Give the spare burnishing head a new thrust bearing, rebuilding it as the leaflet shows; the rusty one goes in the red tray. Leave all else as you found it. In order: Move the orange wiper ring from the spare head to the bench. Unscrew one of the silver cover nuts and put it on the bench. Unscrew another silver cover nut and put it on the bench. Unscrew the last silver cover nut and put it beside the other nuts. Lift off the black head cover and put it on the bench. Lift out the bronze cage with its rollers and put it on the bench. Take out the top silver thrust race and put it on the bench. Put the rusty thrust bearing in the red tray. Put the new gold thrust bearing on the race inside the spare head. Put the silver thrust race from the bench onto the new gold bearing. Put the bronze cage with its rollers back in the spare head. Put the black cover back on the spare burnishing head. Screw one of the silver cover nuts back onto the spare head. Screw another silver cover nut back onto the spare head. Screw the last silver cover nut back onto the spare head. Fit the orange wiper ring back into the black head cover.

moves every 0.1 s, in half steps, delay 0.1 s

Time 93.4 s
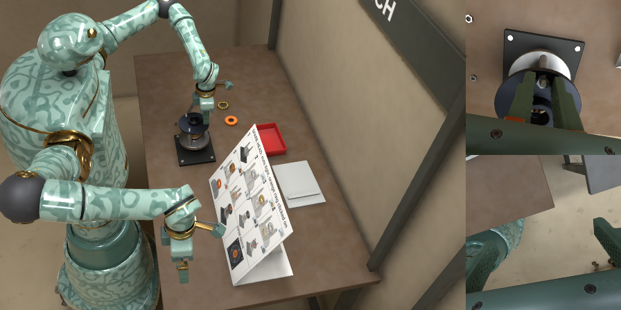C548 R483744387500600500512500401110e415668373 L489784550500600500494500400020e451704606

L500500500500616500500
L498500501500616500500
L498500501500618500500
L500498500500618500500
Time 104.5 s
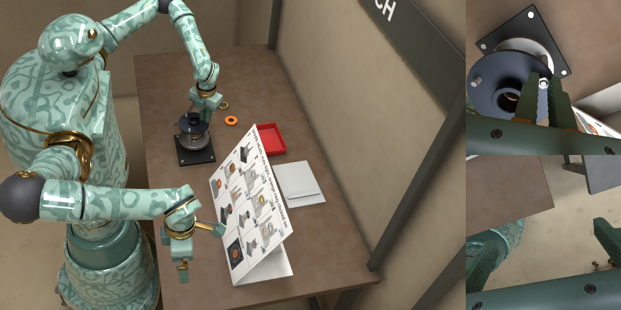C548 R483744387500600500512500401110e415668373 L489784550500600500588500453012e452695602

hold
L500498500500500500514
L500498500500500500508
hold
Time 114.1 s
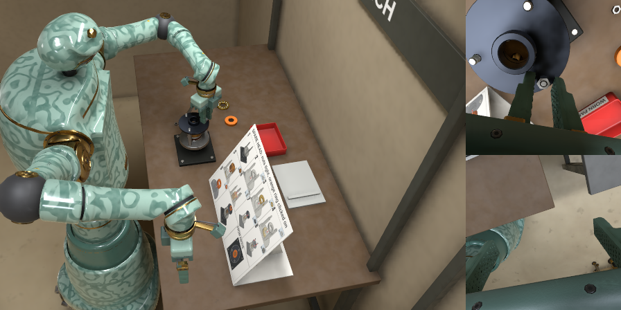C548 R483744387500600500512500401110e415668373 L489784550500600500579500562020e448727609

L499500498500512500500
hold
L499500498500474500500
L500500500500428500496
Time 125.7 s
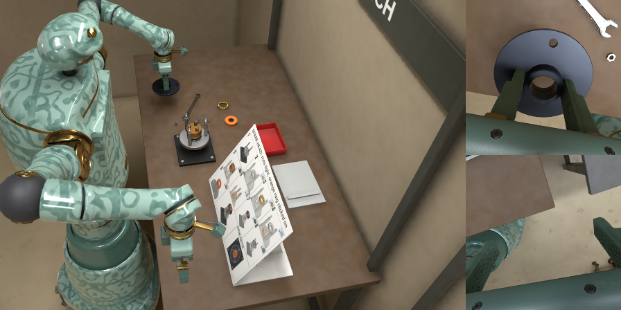C548 R483744387500600500512500401110e415668373 L443797614500600499522499402042e375723630

L459550574e467496492
L470558553e496486500
L482562531e521484507
L494554514e534486510
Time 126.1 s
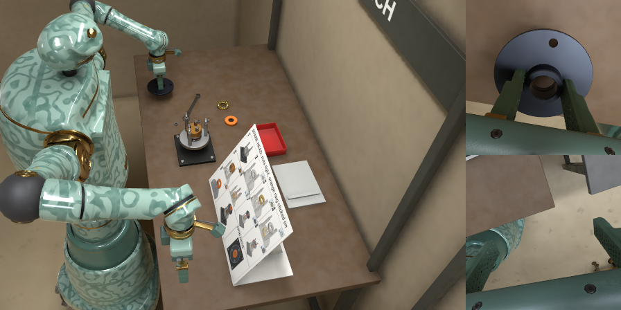C548 R483744387500600500512500401110e415668373 L437811627500600500522500402042e373721630

L497542504e533492508
L499528498e528496506
L499518498
L501506497
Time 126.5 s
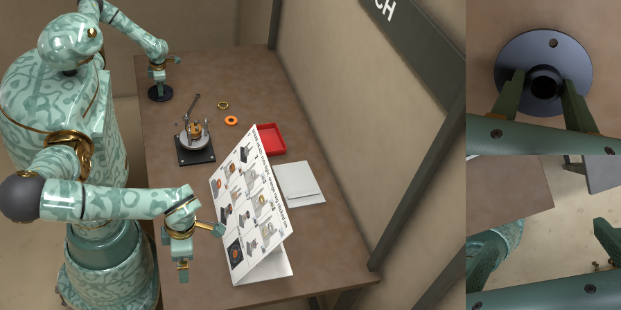C548 R483744387500600500512500401110e415668373 L436819627500600500522500402042e379720631

L499500498
hold
hold
L500496500
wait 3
L499500498500500500515
hold
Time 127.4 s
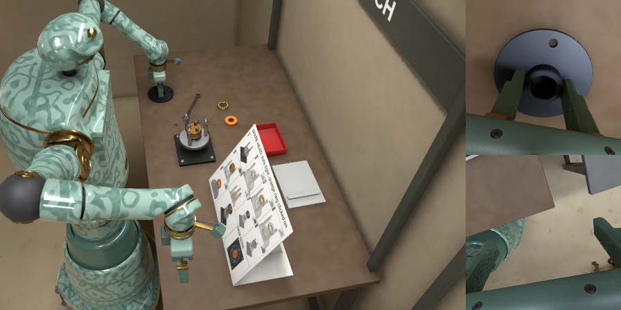C548 R483744387500600500512500401110e415668373 L437819627500600500522500402042e379720631

hold
hold
hold
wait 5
L498490501
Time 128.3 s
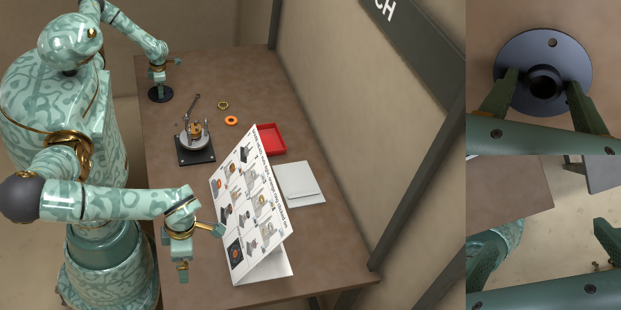C548 R483744387500600500512500401110e415668373 L436819627500600500522500402057e379720631

L499474498
L503452492
L509436482500500500514
L522434458
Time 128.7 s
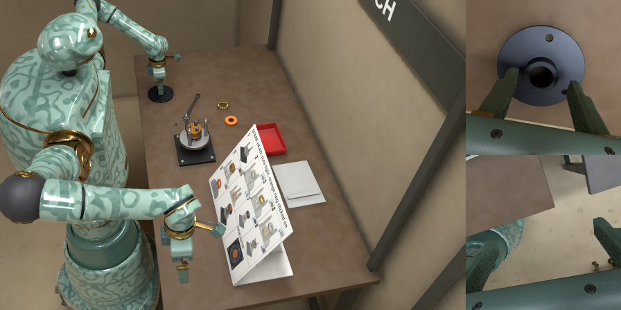C548 R483744387500600500512500401110e415668373 L437810625500600500522500402071e375719630

L533440437
L541446424
L542448419
L543450416
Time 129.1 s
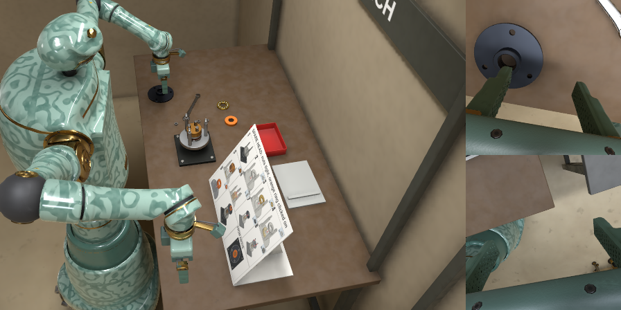C548 R483744387500600500512500401110e415668373 L445797610500600501522501402071e381718632

L543450416
L543450416
L543450416
L543450416e590486498
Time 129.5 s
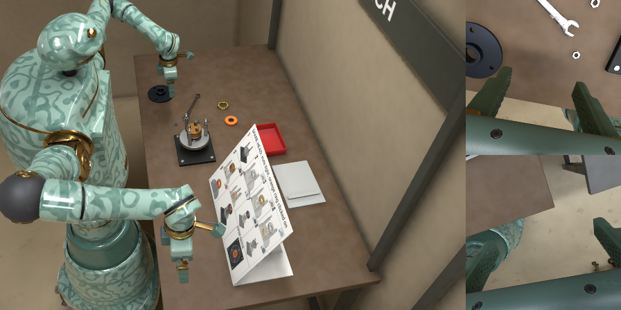C548 R483744387500600500512500401110e415668373 L455787592500600501522501402071e397718633

L544450418e598480487
L544454418e603474478
L544462413
L547474410
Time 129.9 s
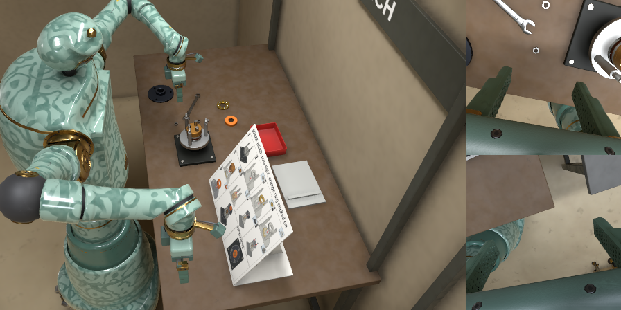C548 R483744387500600500512500401110e415668373 L465777574500600501522500402071e419712628

L549486409
L549496409
L546502413
L537512430
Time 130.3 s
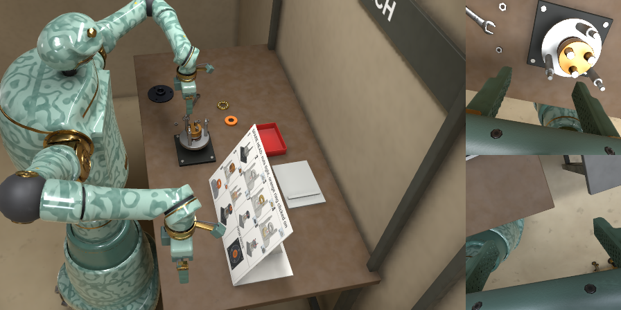C548 R483744387500600500512500401110e415668373 L475775554500600501522501402071e441709616

L525524452
L514548473
L505568491
L500572500
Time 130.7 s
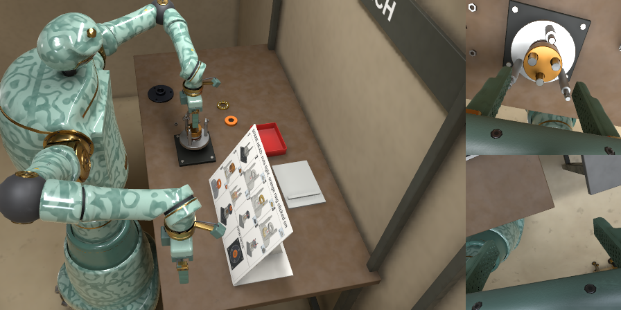C548 R483744387500600500512500401110e415668373 L479785547500600500522500402071e448714610

L499562503
L499544503
L499530503
L500516500
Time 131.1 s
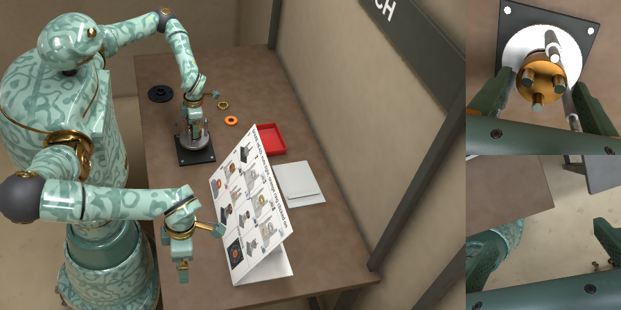C548 R483744387500600500512500401110e415668373 L479795547500600500522500402071e448721610

hold
hold
L498498501500500500482
hold
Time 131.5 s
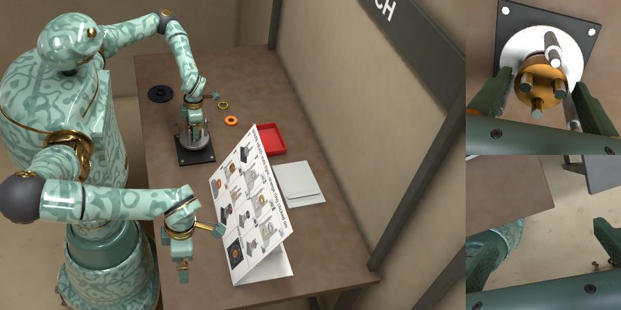C548 R483744387500600500512500401110e415668373 L479796547500600500522500402057e448721610

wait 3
L499498498500500500496
hold
hold
L499486498500500500490
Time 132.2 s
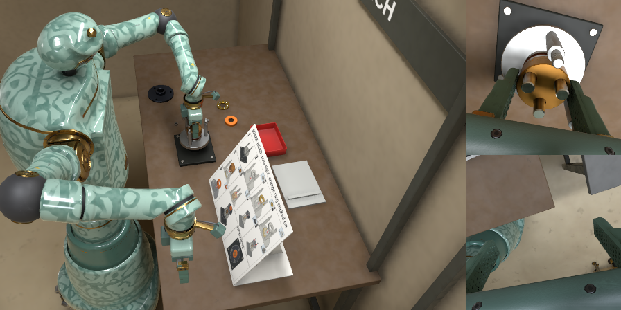C548 R483744387500600500512500401110e415668373 L479796548500600500522500402056e448721610

L499472498
L499448498
L500430500
L499416503
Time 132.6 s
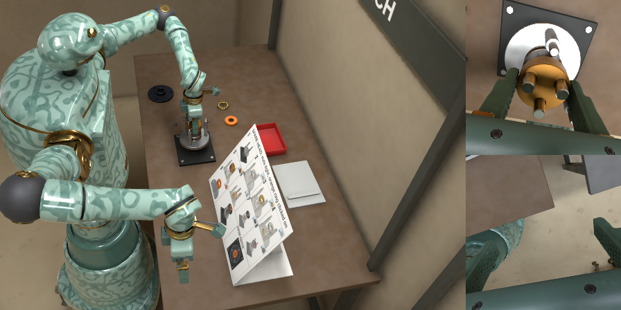C548 R483744387500600500512500401110e415668373 L479787547500600500522500402055e448715611

L497418508
L492440529
L486466552
L476484579
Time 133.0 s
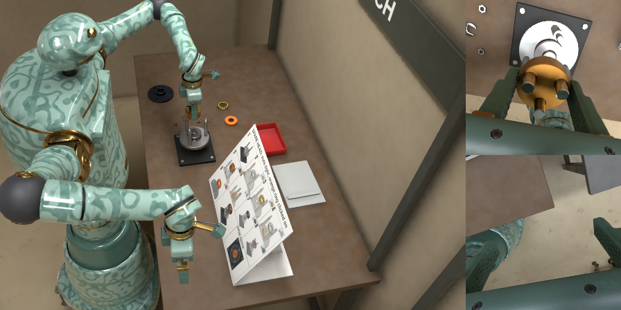C548 R483744387500600500512500401110e415668373 L477774553500600500522500402055e442708616

L471492595
L468504603
L470516602
L472534597
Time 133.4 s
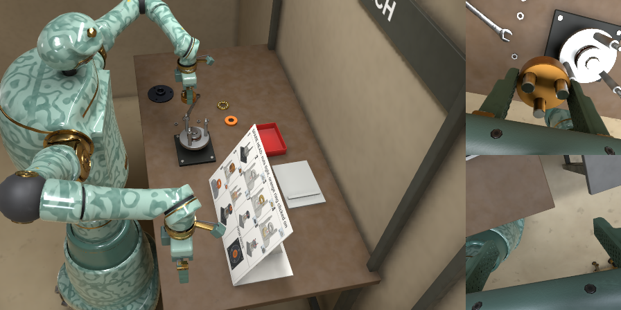C548 R483744387500600500512500401110e415668373 L471775574500600500522500402055e422712627

L474550591
L474560587500500500500
L475564584
L475564584
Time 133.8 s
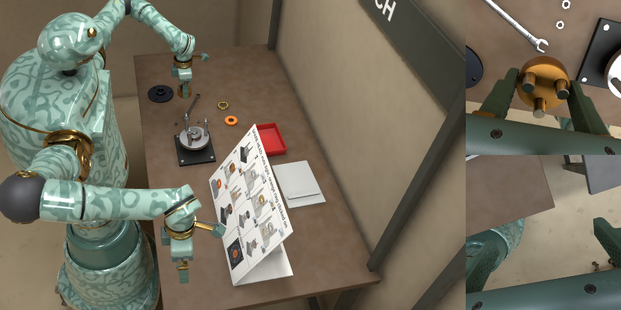C548 R483744387500600500512500401110e415668373 L465788593500600499522500402055e406717632

L475564584
L475564584
L476564579
L482568558
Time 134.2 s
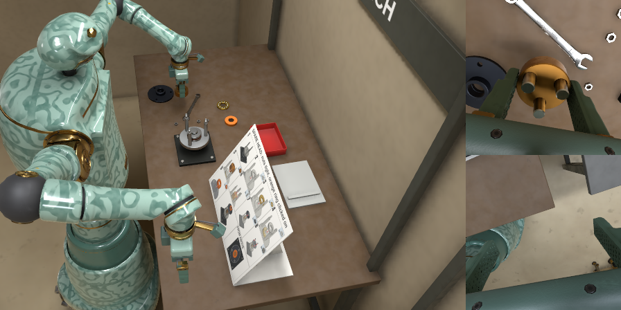C548 R483744387500600500512500401110e415668373 L460803611500600500522500402055e398719632

L489572537
L495562516
L499546503
L499530498
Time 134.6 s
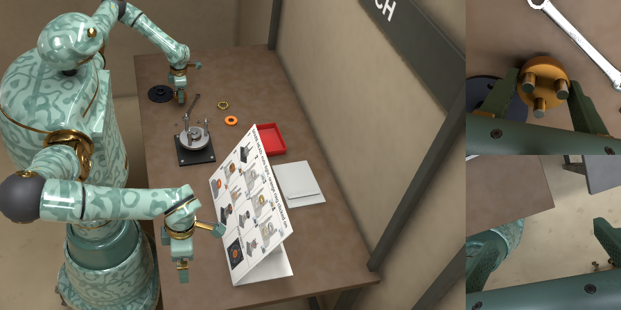C548 R483744387500600500512500401110e415668373 L459817616500600500522500402055e401722632

L500520500
L500508500
hold
hold
L500496500
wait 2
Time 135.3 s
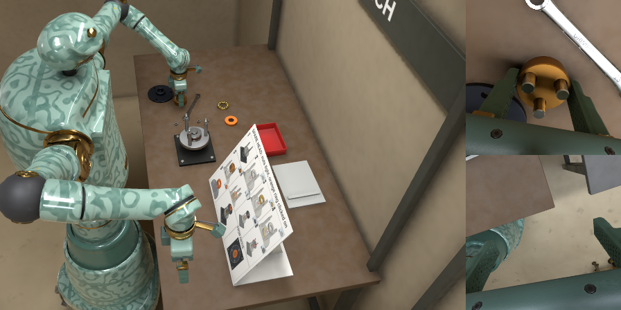C548 R483744387500600500512500401110e415668373 L459820616500600500522500402055e402723632

hold
L500500500500500500515
hold
hold
hold
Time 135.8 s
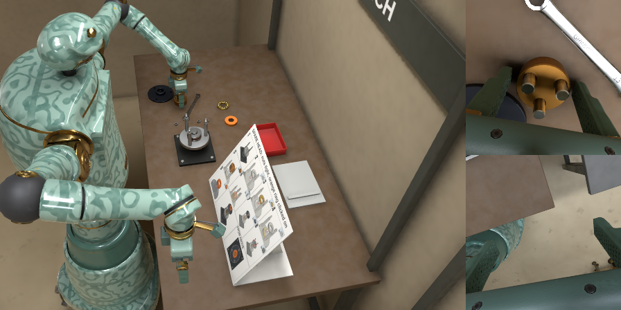C548 R483744387500600500512500401110e415668373 L459820616500600500522500402070e402723632

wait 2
L499488498
L499474498
L501452493
L503432483500500500503
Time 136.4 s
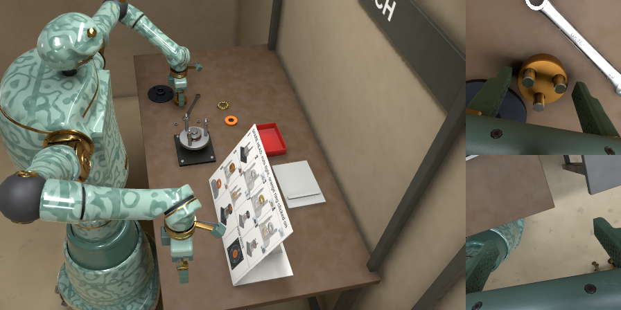C548 R483744387500600500512500401110e415668373 L459814615500600500522500402070e399722632

L510424462
L517426440500500500495
L522430427
L523434420
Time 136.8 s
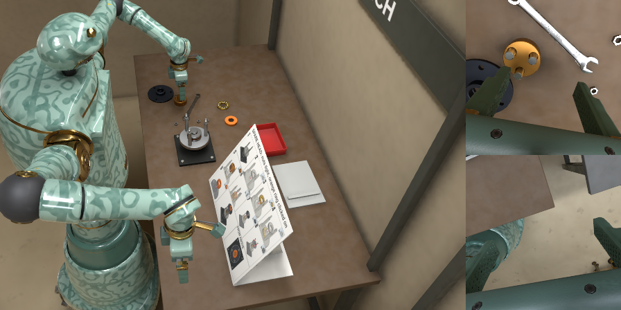C548 R483744387500600500512500401110e415668373 L462798604501600500522500402073e400719632

L523436420499500503505
L523436420
L522436418
L524438417e570478483
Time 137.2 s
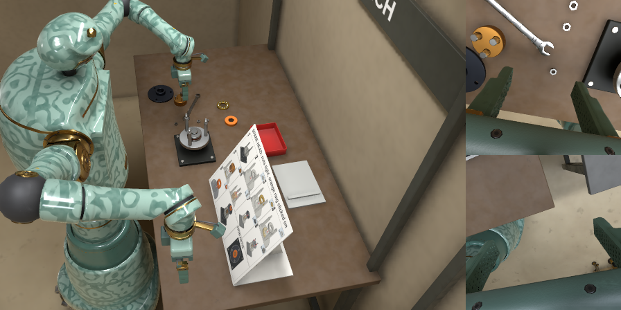C548 R483744387500600500512500401110e415668373 L467784587500600500522500402068e411718631

L524446414500500500500e578472477
L524458410
L526478404
L529492401
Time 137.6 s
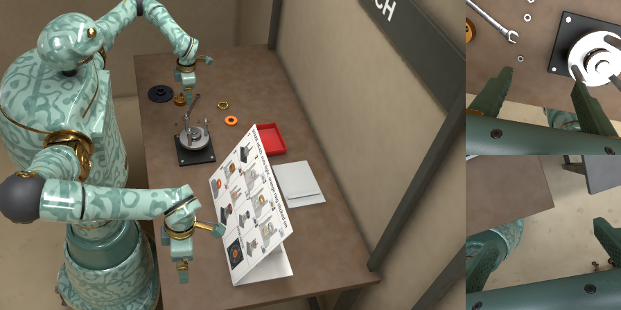C548 R483744387500600500512500401110e415668373 L473775567500600501522500402068e429713624

L527500406
L523506415
L516520438
L510538462
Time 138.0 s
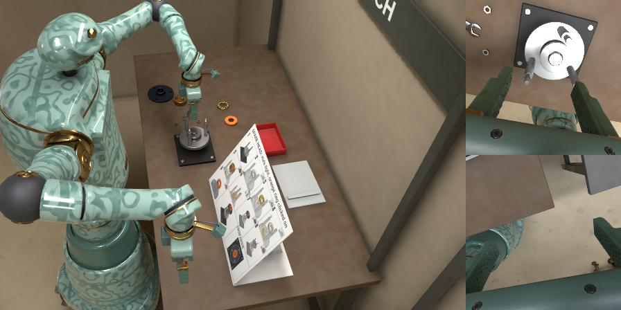C548 R483744387500600500512500401110e415668373 L478777549500600501522501402068e445712613

L505562482
L503580496
L500576500
L498562501
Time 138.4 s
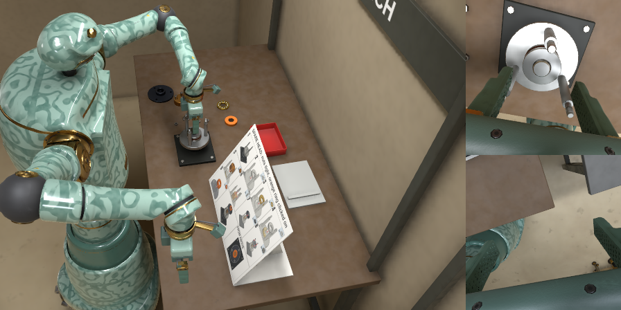C548 R483744387500600500512500401110e415668373 L479792547500600500522500402068e448721610

L498544501
L499528503
L499514503
hold
